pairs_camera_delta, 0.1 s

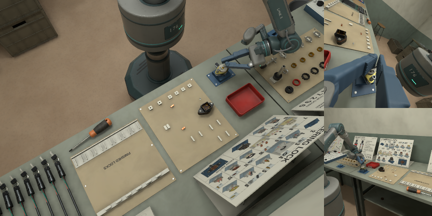R 260 -191 1042, -91 27 31, -21 -96 20, 4. Camera 964, -5 -43 -90

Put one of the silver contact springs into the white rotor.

position x=+0 y=+2 z=+5 rotation rx=+0.2 ry=+0.3 rz=-0.1 grip=+1
